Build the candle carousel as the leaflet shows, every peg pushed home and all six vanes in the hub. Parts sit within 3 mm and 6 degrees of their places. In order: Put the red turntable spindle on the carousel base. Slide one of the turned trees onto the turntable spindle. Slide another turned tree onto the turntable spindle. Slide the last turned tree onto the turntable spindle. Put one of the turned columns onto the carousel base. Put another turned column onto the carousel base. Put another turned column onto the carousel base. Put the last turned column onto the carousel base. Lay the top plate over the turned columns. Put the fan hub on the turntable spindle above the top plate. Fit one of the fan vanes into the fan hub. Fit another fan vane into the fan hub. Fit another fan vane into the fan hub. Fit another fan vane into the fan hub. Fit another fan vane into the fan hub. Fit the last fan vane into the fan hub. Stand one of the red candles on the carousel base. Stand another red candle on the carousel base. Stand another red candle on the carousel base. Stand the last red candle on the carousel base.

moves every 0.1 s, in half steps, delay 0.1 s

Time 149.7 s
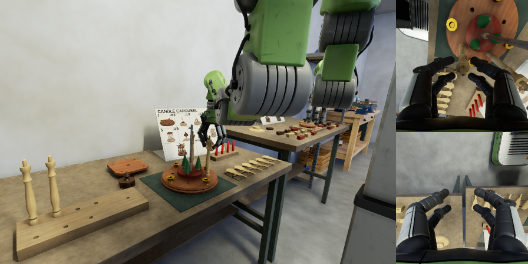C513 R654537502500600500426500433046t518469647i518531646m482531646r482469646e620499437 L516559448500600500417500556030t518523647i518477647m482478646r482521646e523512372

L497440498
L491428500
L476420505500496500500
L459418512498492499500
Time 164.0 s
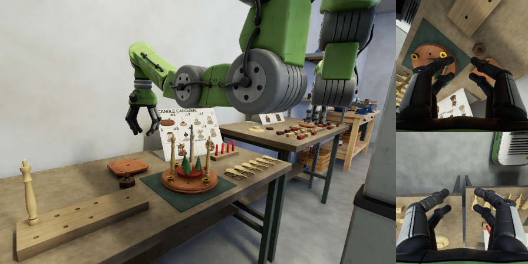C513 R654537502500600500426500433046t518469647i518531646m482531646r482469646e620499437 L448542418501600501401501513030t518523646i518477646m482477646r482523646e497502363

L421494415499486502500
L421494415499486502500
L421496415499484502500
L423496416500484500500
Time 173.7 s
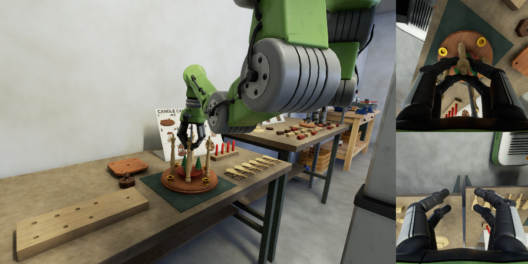C513 R654537502500600500426500433046t518469647i518531646m482531646r482469646e620499437 L495558431498600501405498532008t518513646i518489645m482494643r482506643e519515359

L501508498
L499508497
L499510497
L499510497
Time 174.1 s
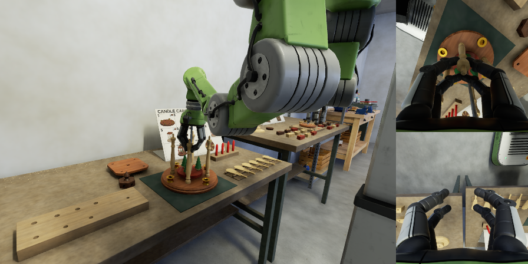C513 R654537502500600500426500433046t518469647i518531646m482531646r482469646e620499437 L495559431498600501405497532008t518513646i518489645m482494643r482506643e519516359

L502512497
L500514496
L499498497
Lt500488495i500515494
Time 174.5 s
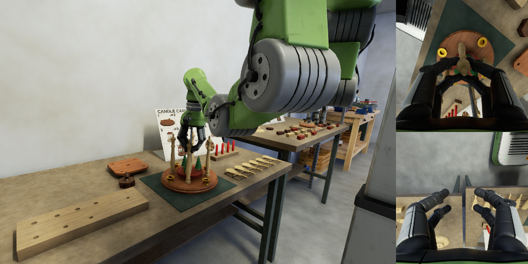C513 R654537501500600500426500433046t518469647i518531646m482531646r482469646e620499437 L495560431497600501405497532008t518513646i518489645m482494643r482506643e519516359

hold
hold
hold
hold
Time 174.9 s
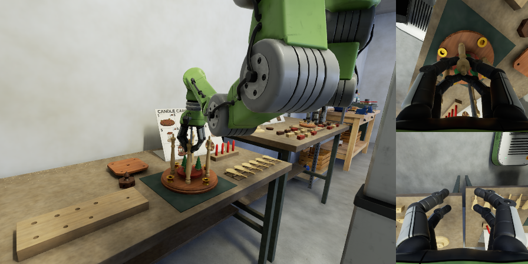C513 R654537502500600500426500433046t518469647i518531646m482531646r482469646e620499437 L495560431498600501405497532008t518513646i518489645m482494643r482506643e519516359

L502500497500502500500t500492497i500511496m500507497r500493497
Lt500498499i500503499m500502499r500498499
Lt500501500i500499500m500499500r500501500
L499500497t500501500i500498500m500499500r500501500
Lt500501500i500498500m500498500r500502500
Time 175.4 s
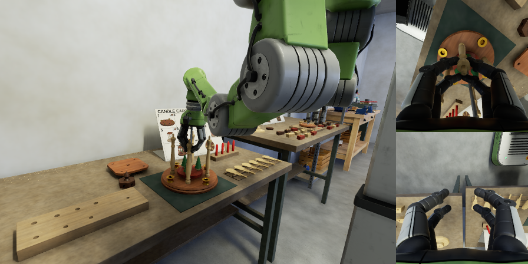C513 R654537502500600500426500433046t518469647i518531646m482531646r482469646e620499437 L495560431498600501406498533012t518515646i518487645m482493643r482507643e519516359

Lt500502500i500498500m500498500r500502500
Lt500507500i500493500m500491501r500509501
Lt500507500i500492501m500488502r500512502
Li500493501m500489502r500511502
Li500496501m500492502r500508502
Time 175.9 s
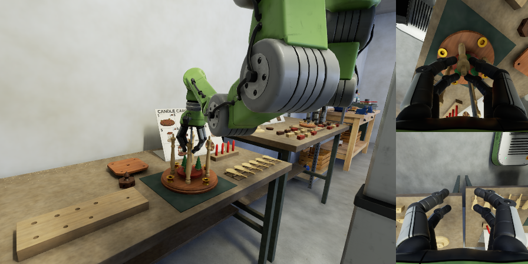C513 R654537502500600500426500433046t518469647i518531646m482531646r482469646e620499437 L495560431498600501406498533025t518521646i518481646m482484645r482516645e519516359

L499496497
L502480497i500498500m500497501
L502462497
L502448497i500499500
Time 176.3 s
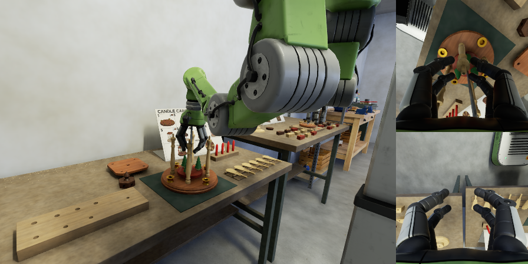C513 R654537502500600500426500433046t518469647i518531646m482531646r482469646e620499437 L496557431498600501406497533029t518522646i518478646m482478646r482522646e519515359

L502444497
L502452497
L500466496
L499482497
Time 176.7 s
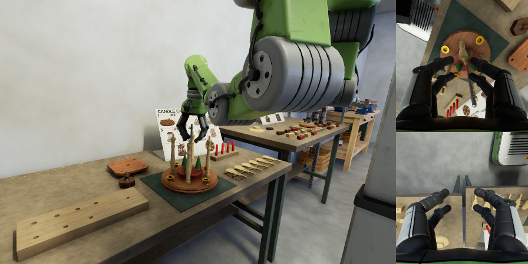C513 R654537502500600500426500433046t518469647i518531646m482531646r482469646e620499437 L496547431498600501406497533029t518522646i518477646m482477646r482522646e519509360

hold
hold
hold
Lt500501501m500499501r500502501
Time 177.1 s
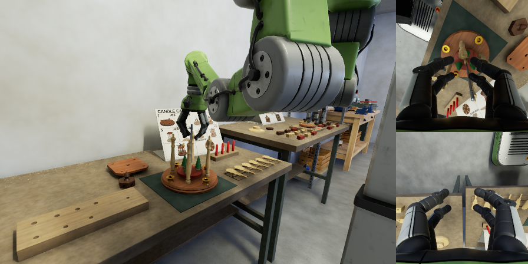C513 R654537502500600500426500433046t518469647i518531646m482531646r482469646e620499437 L496546431498600501406497533029t518522646i518477646m482477646r482522646e519508360

Lt500513503i500488503m500487503r500513503
Lt500539502i500461502m500461502r500540502
Lt500561491i500441493m500441493r500559493
Lt500562479i500434480m500435480r500566480
Lt500541479i500454479m500454479r500546479
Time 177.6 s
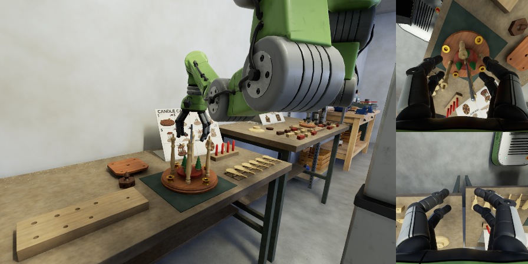C513 R654537502500600500426500433046t518469647i518531646m482531646r482469646e620499437 L496546431498600501406497533099t518559649i518444649m482444650r482556649e519508360

hold
Lt500509493
Lt500507494
Lt500502497
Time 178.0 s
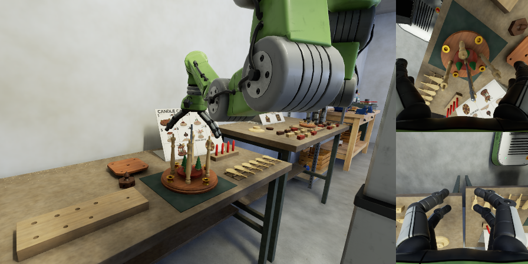C513 R654537502500600500426500433046t518469647i518531646m482531646r482469646e620499437 L496546431498600501406497533126t518600629i518399630m482398629r482602629e519508360

Lt500497501i500503502m500503502r500497502
L499490497t500498501m500502502r500498502
L499478497t500495503i500508505m500507505r500493505
L499470497t500499500i500501500m500501500r500499500
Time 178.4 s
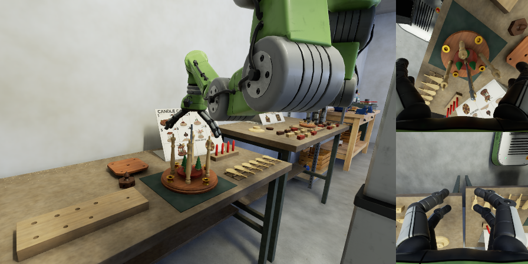C513 R654537502500600500426500433046t518469647i518531646m482531646r482469646e620499437 L496545431498600501406497533126t518599629i518402631m482400631r482600630e518508360

L502468497t500496503i500506504m500505504r500494504
L500474496t500500501i500498499m500499499r500500499
L499480497
Lm500499499
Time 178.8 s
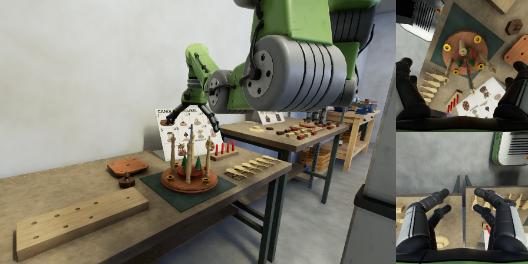C513 R654537502500600500426500433046t518469647i518531646m482531646r482469646e620499437 L496539430498600501406497533126t518597631i518404633m482403633r482596633e518503361

hold
hold
L502498497 B502502500
B507509500
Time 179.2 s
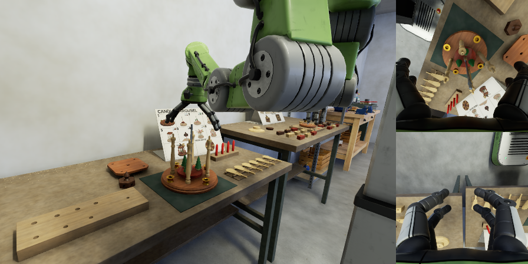C513 R654537502500600500426500433046t518469647i518531646m482531646r482469646e620499437 L496538431498600501406497533126t518597630i518403632m482403632r482595633e518503361

B514518500
B521528499
B528536499
B534544499
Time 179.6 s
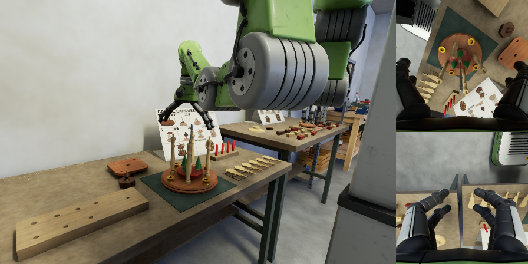C513 R642537500500600500425500433046t518469647i518531646m482531646r482469646e607499435 L484538429497600501406497533126t518597630i518403632m482403632r482595633e505503360

B539550499
B542553499
L500500500 B543554499
B542554499
